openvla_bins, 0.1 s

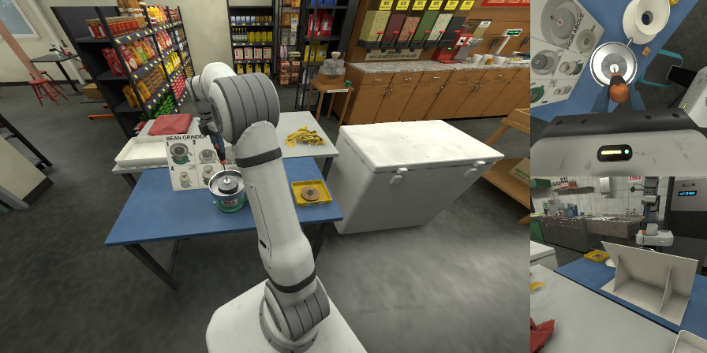R -183 -116 731, 11 73 67, 72 40 -56, 32. Camera 1558, 0 -73 -68

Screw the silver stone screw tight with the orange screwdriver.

128 128 128 128 142 141 53
